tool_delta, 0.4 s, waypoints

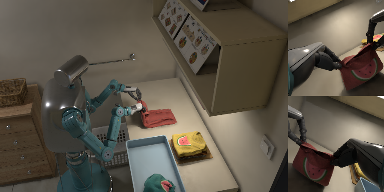R -52 1218 1450, 37 81 46, 84 -50 20, 1, tips 15 36 126, 22 51 126, 4 52 126. L -77 1218 1590, 52 81 -28, -85 50 -13, 0, tips 15 -38 126, 22 -51 126, 4 -50 126. Base. Camera 1378, -2 60 80, 100 3 0

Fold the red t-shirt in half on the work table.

R500500500500500500499t501522492i498487495m501493496 L500500500t502479493i498513495m501506497 B512500500
